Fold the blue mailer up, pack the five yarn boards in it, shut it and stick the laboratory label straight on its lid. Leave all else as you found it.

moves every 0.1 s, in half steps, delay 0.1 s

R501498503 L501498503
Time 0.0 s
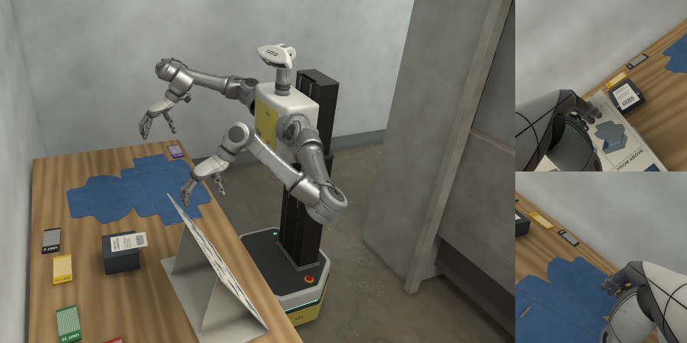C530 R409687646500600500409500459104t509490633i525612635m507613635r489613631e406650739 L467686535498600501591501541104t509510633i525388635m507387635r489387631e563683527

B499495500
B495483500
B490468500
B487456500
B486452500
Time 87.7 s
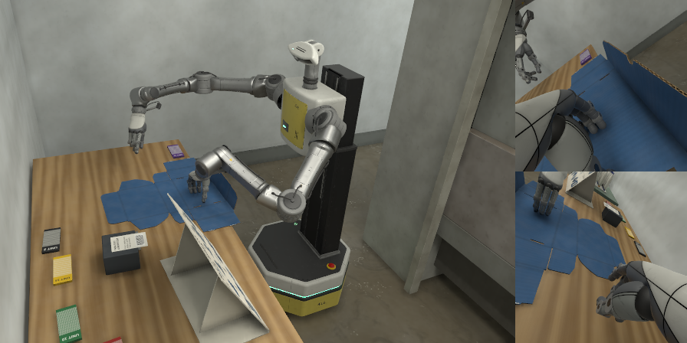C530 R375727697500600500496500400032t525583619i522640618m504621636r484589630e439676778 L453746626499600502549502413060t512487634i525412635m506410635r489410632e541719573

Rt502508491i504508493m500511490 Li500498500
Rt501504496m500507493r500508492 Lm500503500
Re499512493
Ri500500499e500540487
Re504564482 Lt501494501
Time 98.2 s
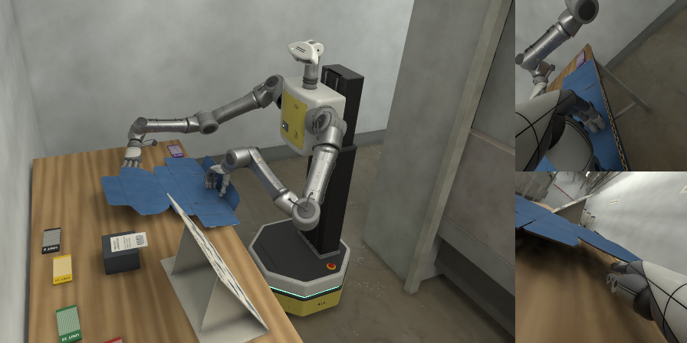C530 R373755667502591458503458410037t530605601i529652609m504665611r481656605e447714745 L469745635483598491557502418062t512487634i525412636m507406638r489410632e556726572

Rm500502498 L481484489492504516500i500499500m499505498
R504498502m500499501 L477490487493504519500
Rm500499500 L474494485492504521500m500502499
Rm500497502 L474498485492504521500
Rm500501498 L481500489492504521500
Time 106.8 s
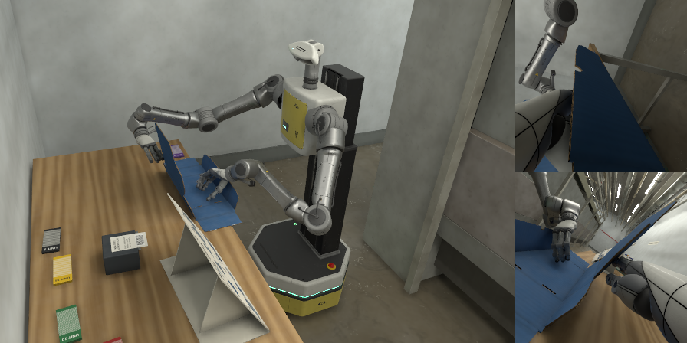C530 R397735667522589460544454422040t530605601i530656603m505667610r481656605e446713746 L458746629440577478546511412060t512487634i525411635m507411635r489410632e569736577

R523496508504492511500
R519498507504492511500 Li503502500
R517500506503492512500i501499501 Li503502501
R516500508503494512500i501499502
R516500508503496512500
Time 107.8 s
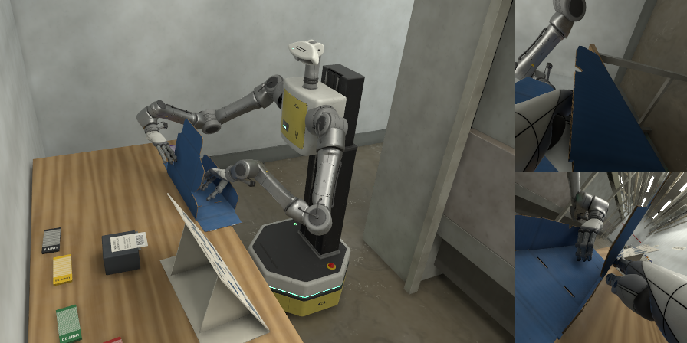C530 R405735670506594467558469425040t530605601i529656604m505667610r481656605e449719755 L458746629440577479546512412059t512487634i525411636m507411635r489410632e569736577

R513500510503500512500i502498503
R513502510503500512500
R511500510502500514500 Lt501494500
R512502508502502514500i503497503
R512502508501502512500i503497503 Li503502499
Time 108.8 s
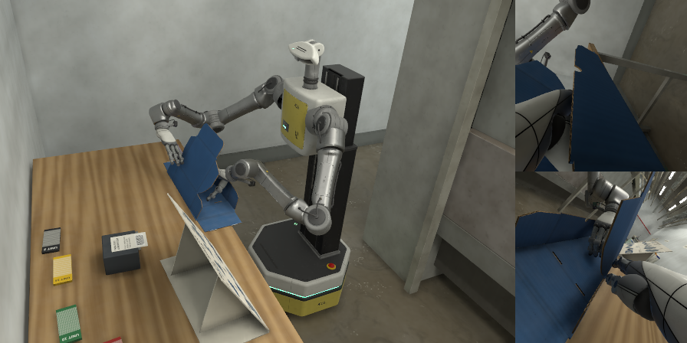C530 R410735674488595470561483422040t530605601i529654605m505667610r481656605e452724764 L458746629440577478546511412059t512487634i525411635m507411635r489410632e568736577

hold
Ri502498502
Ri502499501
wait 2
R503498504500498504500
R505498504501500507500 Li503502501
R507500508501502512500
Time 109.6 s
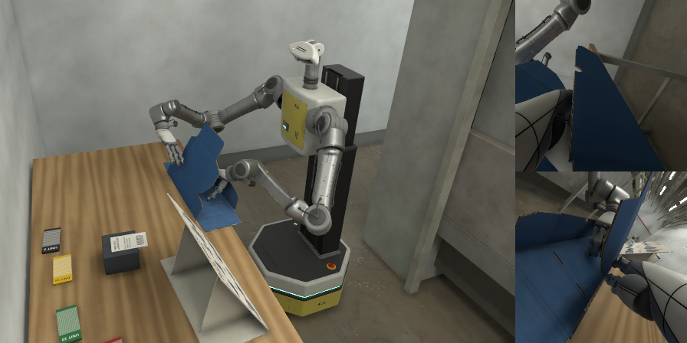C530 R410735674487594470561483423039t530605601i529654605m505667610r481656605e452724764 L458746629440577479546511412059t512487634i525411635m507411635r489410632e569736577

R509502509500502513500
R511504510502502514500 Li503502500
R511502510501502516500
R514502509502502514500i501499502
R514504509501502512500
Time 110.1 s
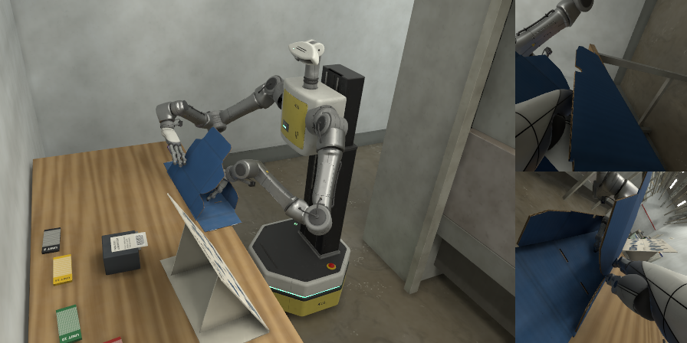C530 R412735676476593471560491421040t530605601i529655604m505667610r481656605e455726769 L458746629440577479546511412059t512487634i525412636m507411635r489410632e569736576

R508504506502502510500i501498503 Lt501494499
R506504505501502507500
R504504502500500504500
Ri502499502 Li503501500
R500502500
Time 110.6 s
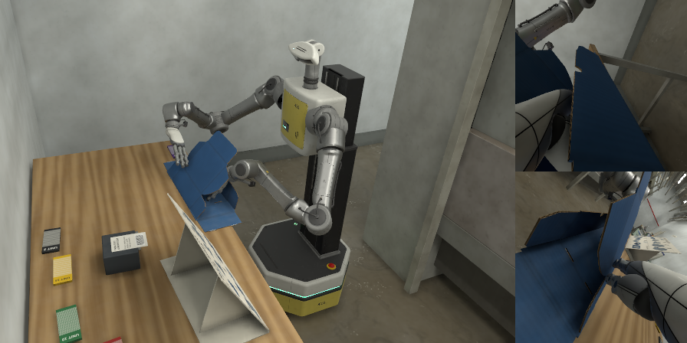C530 R414736678469591472559495420040t530605601i528655605m505667610r481656605e457728772 L458746629440577479546512412059t513487634i525412635m507411635r489410632e569736577

Ri503498502 Lt501495500
Ri503497504
Ri503497503
Ri503498502
Ri503497502
Ri503499500
Ri504499501 Lt501496501
Ri504498502
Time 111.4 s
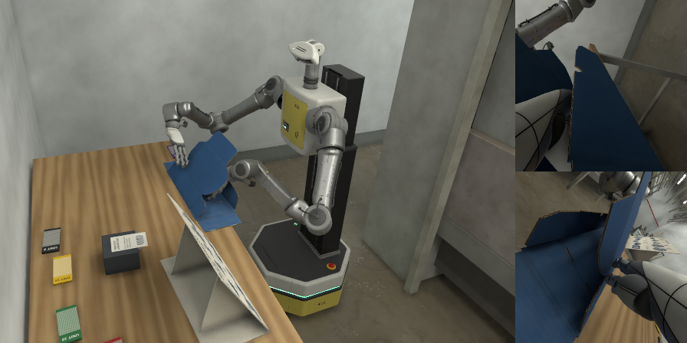C530 R414736678469591471559495420040t530605601i528655604m505667610r481656605e457728772 L458746629440577479546511412059t513486634i525411635m507411635r489410632e569736577

R496500498503498499500
R494498495503498495500i503498502
R490496493502498492500i503498503
R486494491499498488500
R482496492500496487500i501499501 Lt500497500
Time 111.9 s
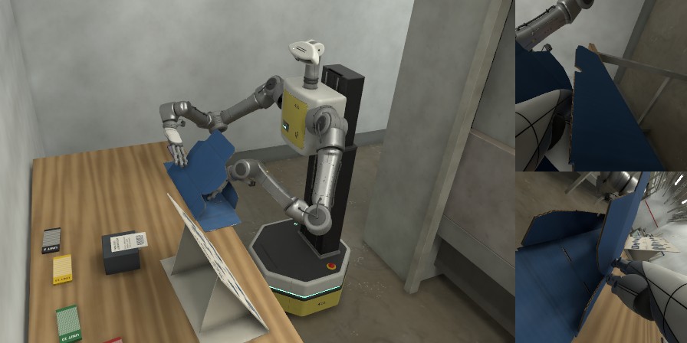C530 R412735677474592472560493420040t530605601i531654605m505667610r481656605e456727770 L458746629440577478546511412058t513486634i525411635m507411635r489410632e569736577

R480496491500496487500
R479498492501498487500i500499500
R477496492502500486500i499500500
R476498491502500486500 Lt500498500i503501501
R475498488500502487500i500500501
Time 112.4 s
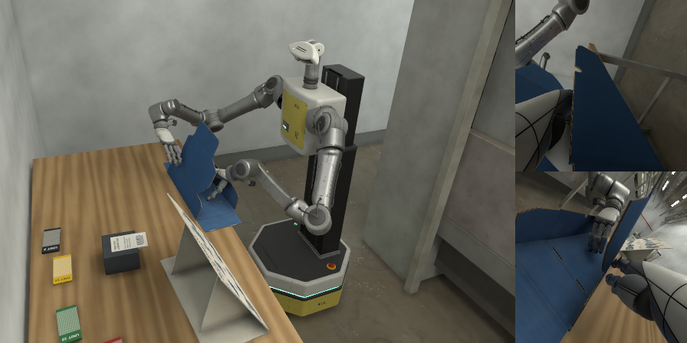C530 R407735675487595472560485421039t530605601i529654606m505667610r481656605e451722764 L458746629440577478546511412058t513486634i525411635m507411635r489410632e569736577

R473500487500502487500i501500500
R472502489501502487500
R469504490501502487500 Lt500498499
R467508491501504487500i500501499
R465512495501504487500 Li503500500
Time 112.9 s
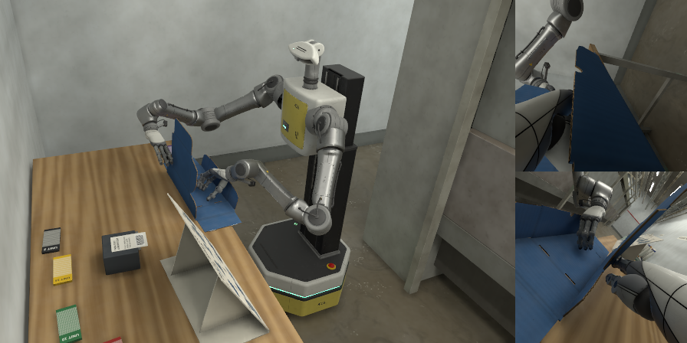C530 R400736672499596472556478420040t530605601i529654605m505667610r481656605e447716756 L458746630440577479546512412059t512487634i525412636m507411635r489410632e569736577

R467514496501504489500
R466516497501504494500
R468520498502506496500 Li503500500
R471520502503506499500 Lt500498501
R473518505502506501500
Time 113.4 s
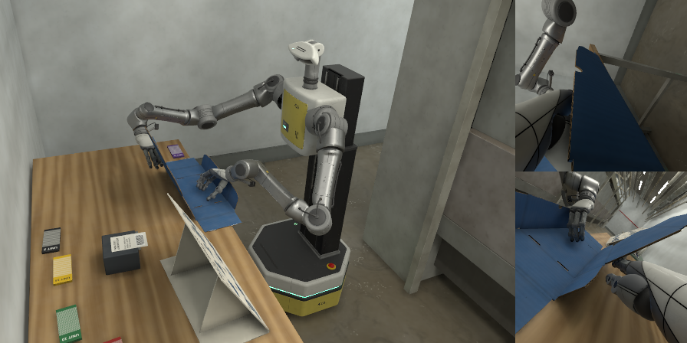C530 R391740671506596473550474418040t530604601i529655604m505667610r481656605e444710748 L458746629440577479546512412059t513487633i525412635m507411635r489410632e569736577

R480514506 Li503500500
R485512504502504501500
R493506501
Lt500499500
hold
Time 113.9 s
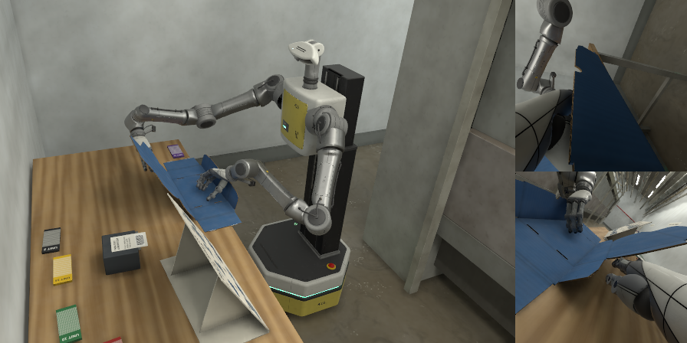C530 R387743672505596474548475416040t530604601i529655604m505667610r481656605e443708746 L458746629440577478546511412059t513486634i525411635m507411635r489410632e569736577

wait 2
Li503500501
hold
R501500498
Lt500499500i503499500
R500500500
Lt500499500
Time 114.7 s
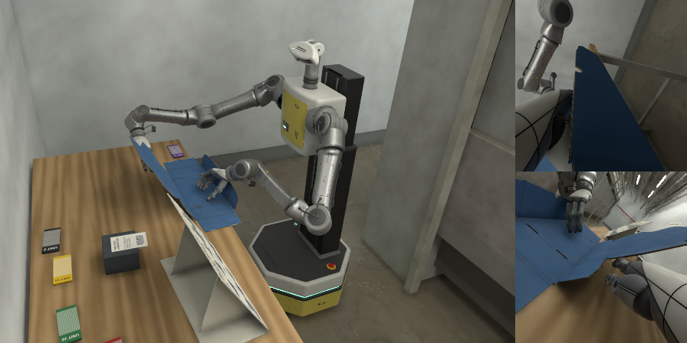C530 R386743672505596474548475416040t530604601i529655604m505667610r481656605e443708746 L458746629440577479546511412059t513486634i525412635m507411635r489410632e569736577

R500500500 Lt500501500
R500500500
R495504506497498501500
R486508516496496505500
R482514525497496507500
R481518531496496509500
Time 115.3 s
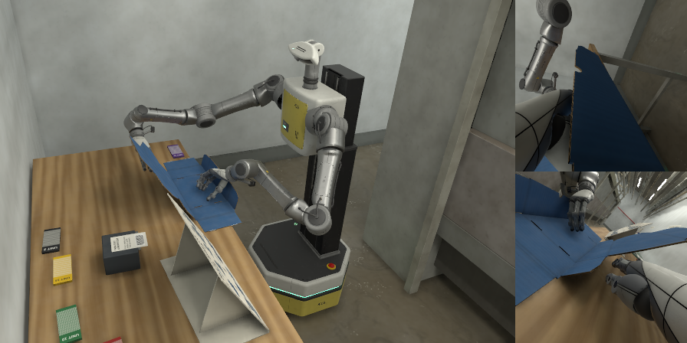C530 R384745674503596472550474417040t530604601i529655604m505667610r481656605e443707745 L458746630440577479546511412059t512487634i525412635m507411635r489410632e569736577

R484522530496494509500
R490524526496494509500 Li503498501
R502528525495496511500
R514532526494500513500
R523524526492500512500
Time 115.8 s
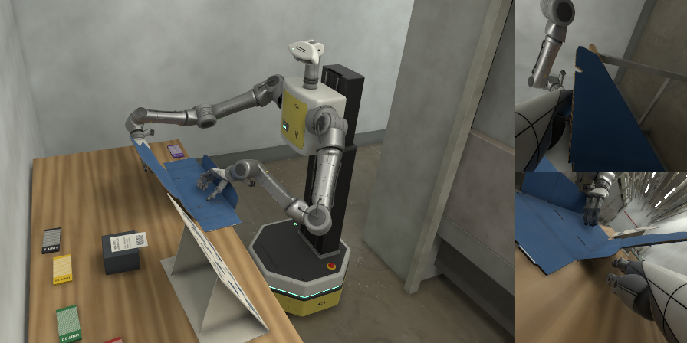C530 R382751681496595468555476420040t530604601i529655604m505667610r481656605e444709749 L458746630440577479546511412059t512487634i525412636m507411635r489410632e569736577

R527512523492498512500
R526494519492498512500
R526482515492496512500
R524476511490496511500
R520480509490496511500 Li504497500
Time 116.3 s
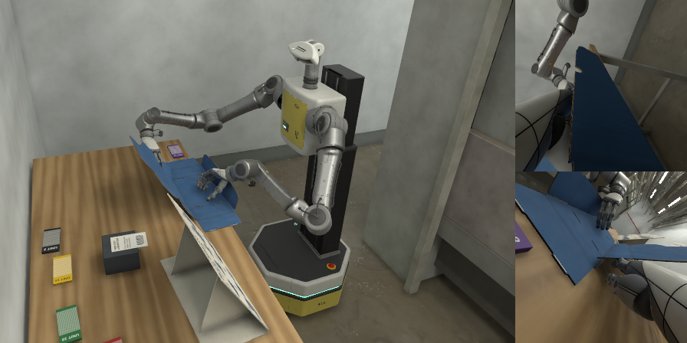C530 R388751685485591462559477423040t530604601i529655605m505667610r481656605e450721763 L458746630440577479546512412059t512487634i525412636m507411635r489410632e569736577

R519486507490494511500 Lt500500501
R518490504490494511500
R519494502490496511500 Li504497500
R518494500491496514500i501501498 Lt500501500
R516494499491496514500
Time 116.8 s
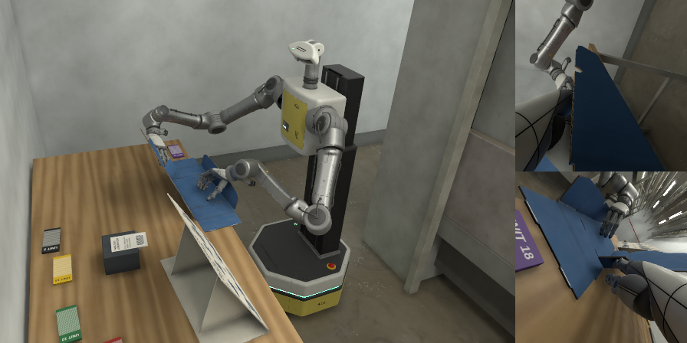C530 R392748687477586454564478427039t530604601i528654606m505667610r481656605e455726770 L458746630440577478546511412059t512486634i525412635m507411635r489410632e569736577

R516494499490496511500i502502498m500500499
R517496501490498511500i501501499m501500500 Lt500501500i504497500
R517496501490500513500i501501499m501501498
R517494501491500514500m500501498
R517494501491500514500 Li504497501
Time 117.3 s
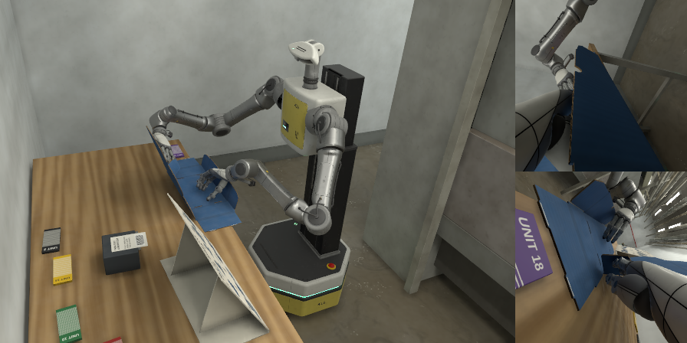C530 R396747686468579447567480429038t530604601i529655605m504663614r481656605e460732774 L458746630440577478546511412059t512487634i525412635m507411635r489410632e569736577

R517494501490500513500m501503496 Lt500502500
R518496500490502511500m501504494
R518494495492504512500m501505493
R518492489492506512500i499500500m502506492 Li504496500
R522494486492508512500m501506491
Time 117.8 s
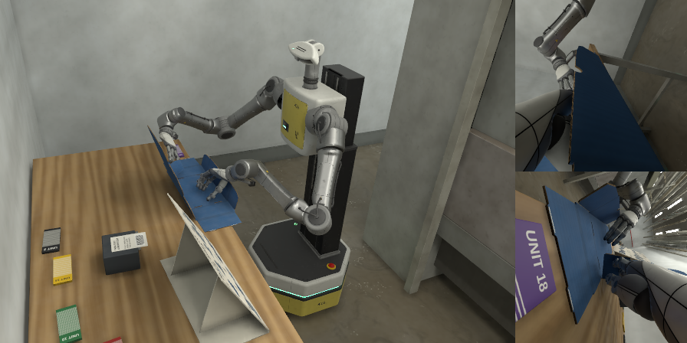C530 R399745686458570443568482429037t530604601i530655604m504661616r481656605e467737778 L458746630440577479546511412059t512487634i525412636m507411635r489410632e569736577

R524494482493508510500m501506491
R520494481494510508500i500500501m500506490 Li504496500
R518496480495512506500m500507489
R516498479497512507500m500506489 L501518498
R516498481497510505500m500504491 Li504496501
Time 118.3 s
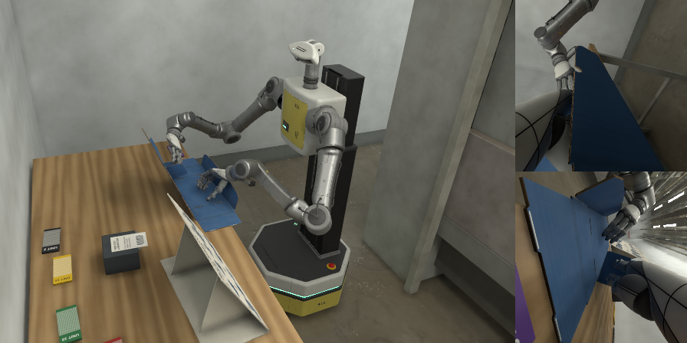C530 R404743681448564444562483423041t530604601i529656604m505668605r481656605e474744778 L458746630440577478546511412059t512487634i525412635m507411635r489410632e569736577

R512498484498508504500
R509496486499506502500m499501498
R506498492499504502500m499500501
Rm499499503 Li504495500
Rm500499504
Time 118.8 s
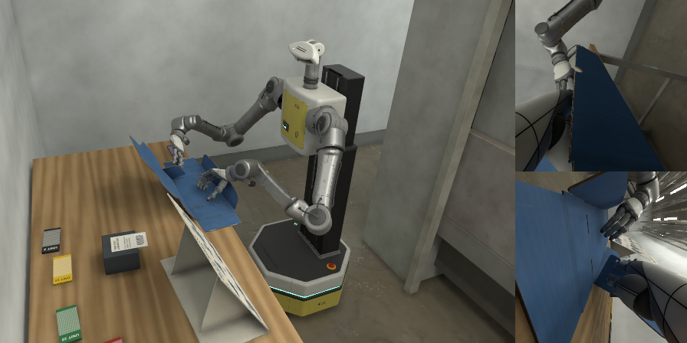C530 R406743678443562446558484420042t530604601i529655605m504671600r481656605e477747776 L458746630440577479546511412059t512487634i525412636m507411635r489410632e569736577

Rm501498504
Rm501498504
Rm501498504
R500500500m501498503 Lt500503500
hold
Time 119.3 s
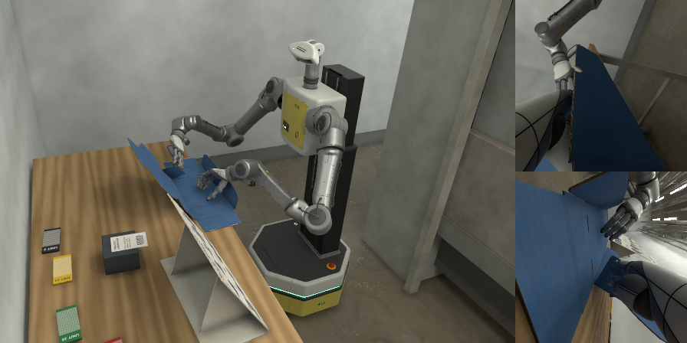C530 R406743678443562446558483420041t530605601i529655605m504669605r481656605e477747776 L458746629440577479546511412059t513486634i525411635m507411635r489410632e569736577

Rm500499502
Rm500499502
Rm500499503
R499500497502502501500m500496505
R499500493502504501500m500496505
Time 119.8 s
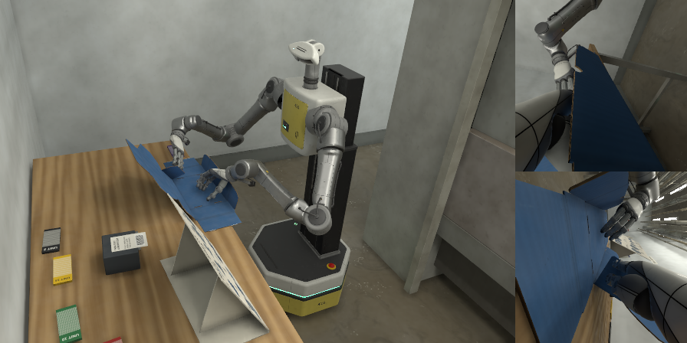C530 R406743678443562446558484420041t530605601i529655605m505668608r481656605e477747776 L458746630440577479546511412059t512487634i525412635m507411635r489410632e569736577

R501502489500506500500
R501502487500508500500 Lt499503501
R500504487502510501500
R499504488502510501500
R501506487500508500500
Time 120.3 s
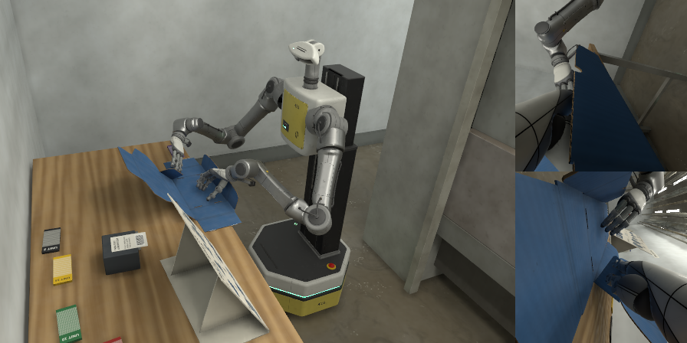C530 R406744675439562450552484416039t530604601i529655605m505664612r481656605e478749773 L458746630440577478546511412059t512486634i525411635m507411635r489410632e569736577

R503506488500506500500m501500500
R502506492500506500500
R501504494 Lt499504500
Rm500500499
R501500498502502501500
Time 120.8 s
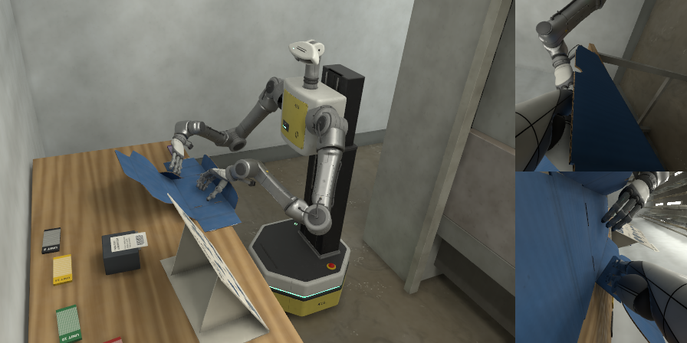C530 R406745673438562453549484414039t530604601i529655605m505665612r481656605e480751770 L458746630440577478546511412059t512486635i525411635m507411635r489410632e568736577

Rm500501498 Lt499505499
Rm499500500
hold
R500498500
Li504494501
hold
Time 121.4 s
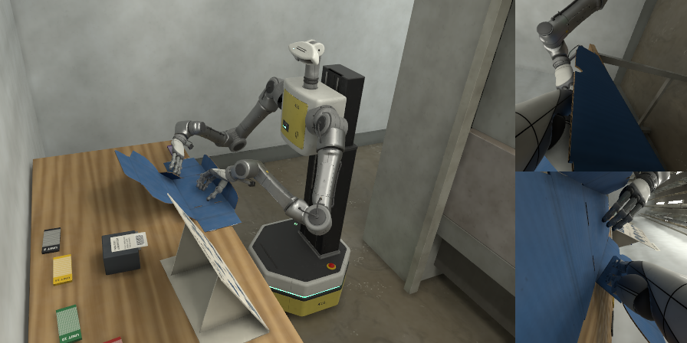C530 R406745673437562454548484414039t530604601i529655605m505665611r481656605e481751770 L458746630440577479546511412059t512487633i525412635m507411635r489410632e569736577

hold
R498494514501494498500
R495490529501490494500 Lt499504501i504494500
R489490543503486488500
R486496549507484486500m501501500
